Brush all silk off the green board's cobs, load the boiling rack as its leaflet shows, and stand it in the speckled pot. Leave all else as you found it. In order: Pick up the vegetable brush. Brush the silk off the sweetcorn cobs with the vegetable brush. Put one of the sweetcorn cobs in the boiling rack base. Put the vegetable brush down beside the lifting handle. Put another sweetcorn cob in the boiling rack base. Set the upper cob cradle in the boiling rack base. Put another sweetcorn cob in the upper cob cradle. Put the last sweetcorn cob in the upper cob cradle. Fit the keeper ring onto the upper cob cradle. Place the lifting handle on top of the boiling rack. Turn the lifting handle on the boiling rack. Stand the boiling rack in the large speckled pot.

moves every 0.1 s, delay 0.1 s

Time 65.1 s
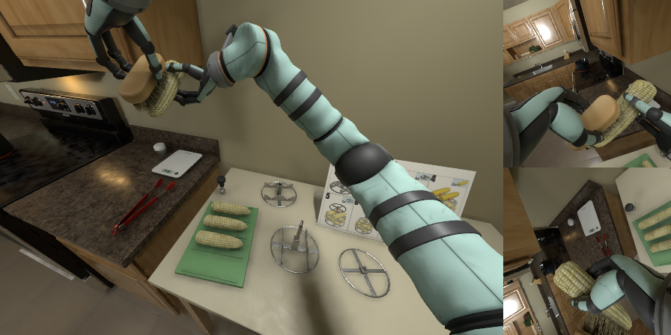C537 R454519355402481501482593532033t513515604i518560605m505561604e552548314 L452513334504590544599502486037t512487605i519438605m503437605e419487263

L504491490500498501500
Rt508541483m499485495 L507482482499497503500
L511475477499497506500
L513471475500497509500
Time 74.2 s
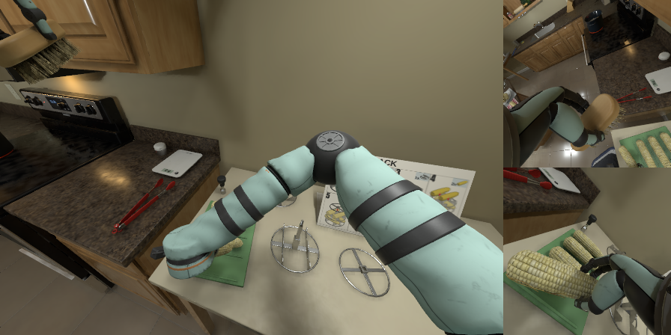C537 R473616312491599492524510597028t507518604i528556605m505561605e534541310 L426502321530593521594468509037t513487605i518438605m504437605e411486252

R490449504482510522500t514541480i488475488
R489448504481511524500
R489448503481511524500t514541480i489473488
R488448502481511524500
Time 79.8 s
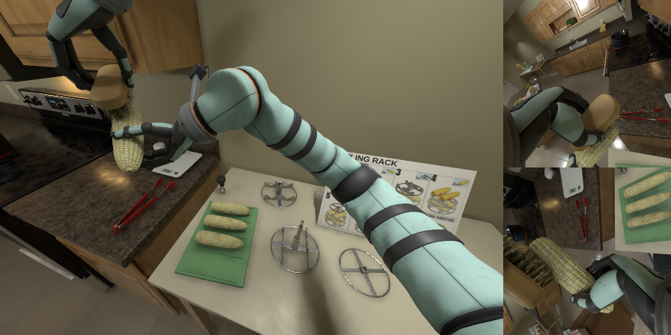C537 R448537312405491471483596524027t516519604i520560605m503558604e553559314 L440517329495596528595496530037t513487604i518438605m504437605e426485262

L503502489501501497500
R500498500 L496498504501500497500
L492496514501500497500
L491494516501500497500
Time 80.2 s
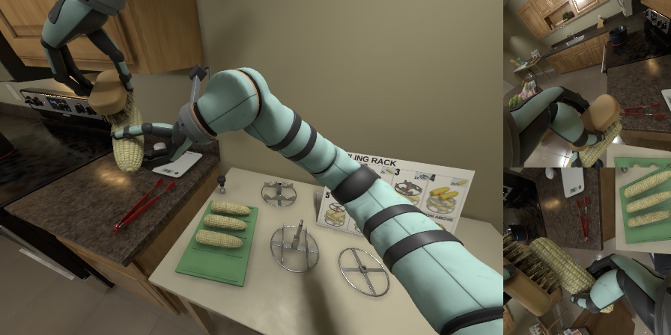C537 R448537312405490471483595524027t516519604i520560605m504558604e553560315 L440517328500595530595491529037t513487604i518438605m504437605e421485262

L495496507502500498500
Rt501539482m501487495 L502500491502501498500
L505503481503501495500
L504505479504501491500
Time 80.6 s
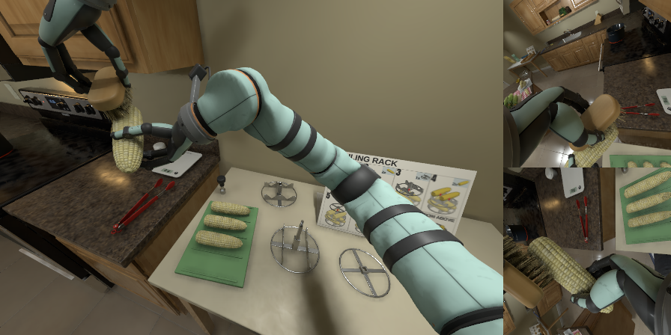C537 R448537312405490471483596524027t516519604i520560605m504558604e553560314 L438517329504595531595487528037t513487604i518438605m504437605e419486262

L498504487504502489500
L490500502504502489500t503469491i499519495
L487497512504502489500
L487497514505502488500
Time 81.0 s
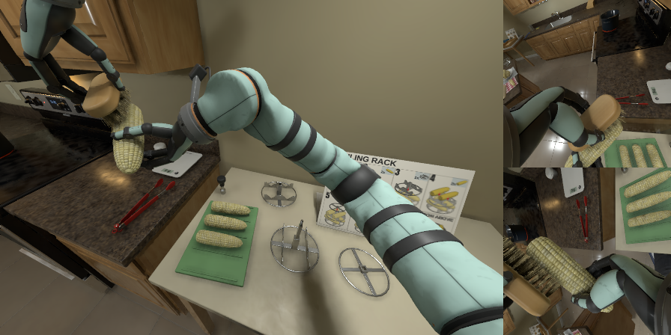C537 R448537312405490471483596524027t515519604i520560605m505558605e553560315 L437518327521590538592469524037t513487605i518438605m504437605e408491261

L491500506505502488500
L498504491505502489500
L502506481505502489500
L503507479504502489500
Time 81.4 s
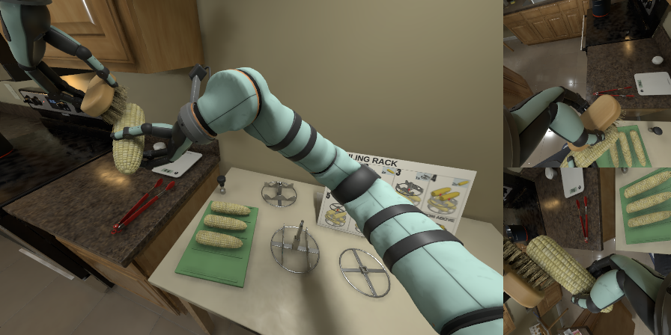C537 R448537312405490471483596524027t515519604i520560605m505558605e553560314 L434519327538582543585451518037t514487605i518438605m504437605e398498259

L499506489504502488500
L493502504503502488500
L493500509502502491500
L498499505
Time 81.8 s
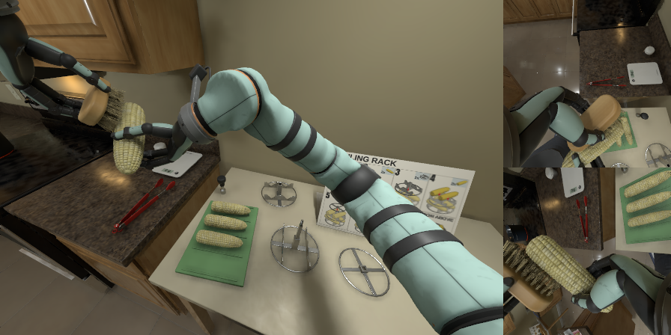C537 R448537312405490471483595524027t514519604i520559605m505558605e553560315 L433521325551572546577437513037t514487605i518438605m504437605e388506257

hold
hold
hold
L499497503501501498500
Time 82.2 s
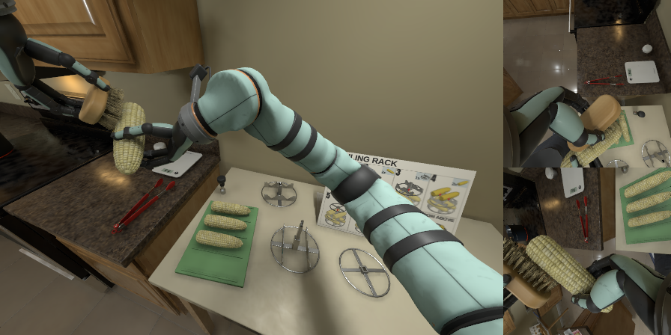C537 R448537312405490471483595524027t514519604i520559605m505558605e553560315 L433521326554570546575435512037t514487605i518438605m504437605e387507256

L495497512503504494500
L495499509504506491500
L500503495504506490500t501469491m500510497
L504505485504506490500
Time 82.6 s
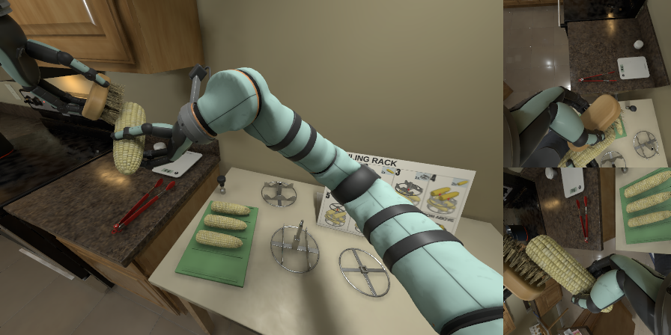C537 R448537312405490471483596524027t514519604i520559605m505558605e553560314 L431521329564562545568427505037t514487605i518438605m504437605e385510256

L505505482504506491500
L503503489504506491500
L498499505504507490500
L494498516503506490500
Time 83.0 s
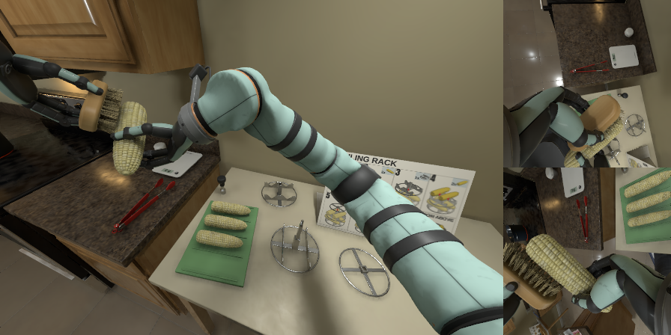C537 R448537312405490471483595524027t514519604i520559605m505559605e553560315 L433523325576549542557418494037t512487604i518438605m504437605e378516251

L493498519504505490500
L496501510504504490500
L500505494504503490500
L504508483505503490500
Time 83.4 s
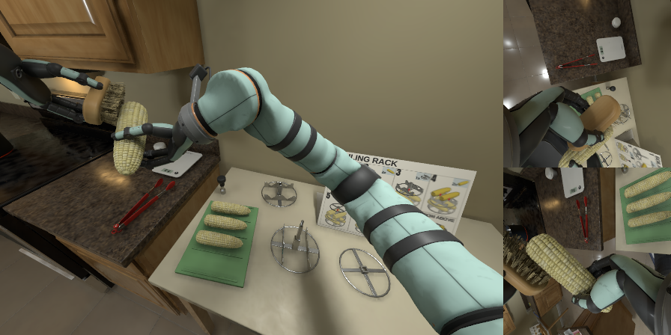C537 R448537312405490471483596524027t514519604i520559605m505559605e553560314 L430523330586534538542411485037t512487604i518438605m504437605e376520250

L505509480505503490500
L503506489504504490500
L498502505504504489500
L495500517504504489500
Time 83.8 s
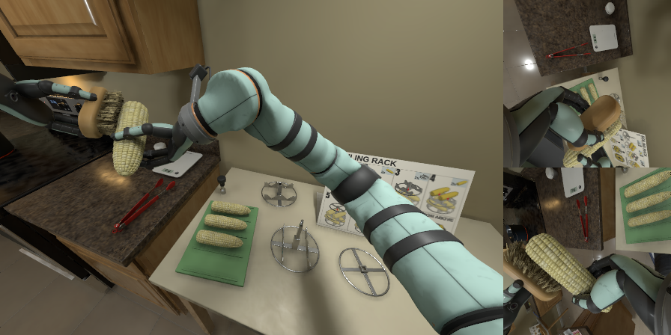C537 R448537312405490471483595525027t513519604i520559605m505559605e553560315 L432526326592517535526406477037t512487604i517438605m504437605e372525242

L494499519504504490500t504470492
L497501510504503490500
Rt505538482i497471487 L503506494505503490500
L506508483505503490500
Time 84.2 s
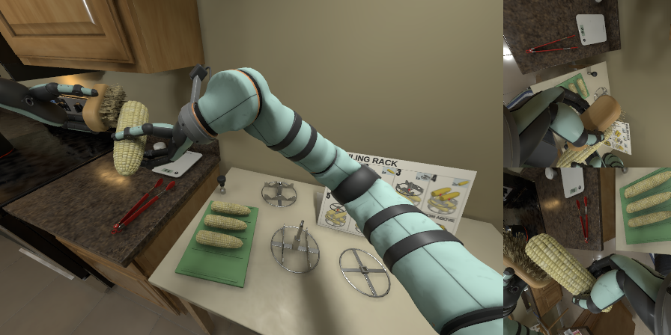C537 R448537312405490471483596524027t513519604i520559605m505559605e553560314 L430527331595500531510405470037t513487604i517438605m504437605e371527242

L507509481504503490500
Ri499472488 L505507491504504490500
L500503507504504490500
L497500517504504490500
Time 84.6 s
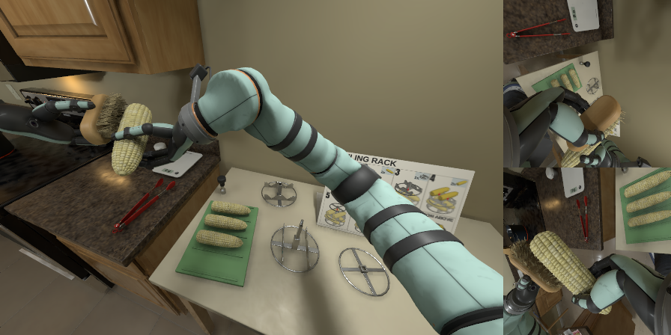C537 R448537312405490471483595525027t514519604i516559605m505558605e553560315 L431530327595483525493407464037t513487604i517438605m504437605e370530236

Ri501473489 L496499520504504489500
L499501511504503489500
L505505494505503490500
L508507484505503490500
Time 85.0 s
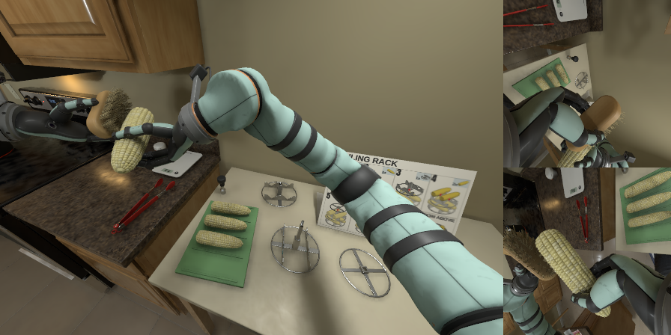C537 R448537312405490471483596524026t516520604i516559605m504558605e554560314 L430531332592466518476412459037t513487605i517438605m504437605e370532240

L509508482504503490500
L507507492504503490500
L502503507504504489500
L499499517504504489500
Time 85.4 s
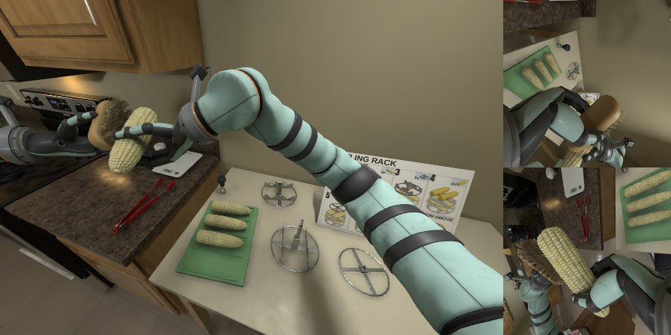C537 R448537312405490471483595525026t516520604i516559605m505558605e553560315 L432534329586451511460420455037t513487605i517438605m504437605e368534238

Rt501538482 L498498520504503490500
L501500511504503490500
L506504495504503489500
L510507485504503489500
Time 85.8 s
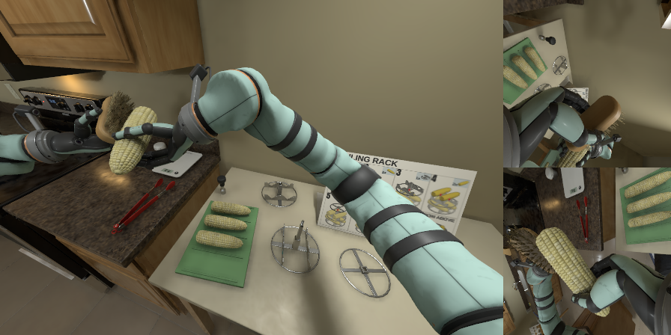C537 R448537312405490471483595524026t515520604i516559605m505558605e554560314 L431534334577437503445431453037t513487605i517438605m504437605e369540246

L511508483504503490500
L509505492505504490500
L504501507505504490500
L501498517504503490500
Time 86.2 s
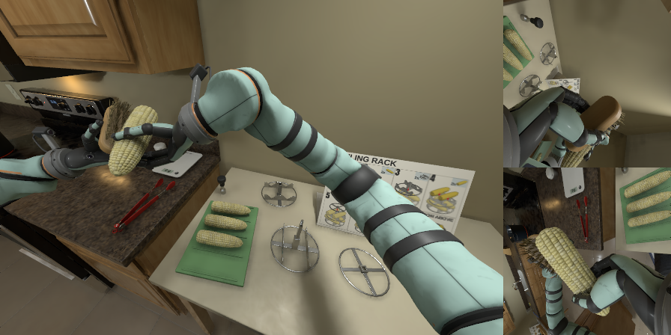C537 R448537312405490471483595525026t514520604i516559604m505558605e553560315 L434537330566425494432444452037t514487605i517438605m504437605e368545248

L500496519504503489500t501469491
L503497510504504489500
L509502495504504490500
L510503489503502492500
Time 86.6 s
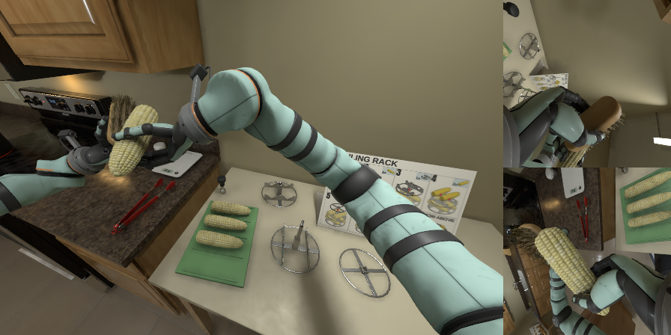C537 R448537312405490471483595524026t513520604i516559604m505558605e554560314 L433536336554417487423457453037t513487604i517438605m504437605e371553257

hold
L502499497
hold
L502498499
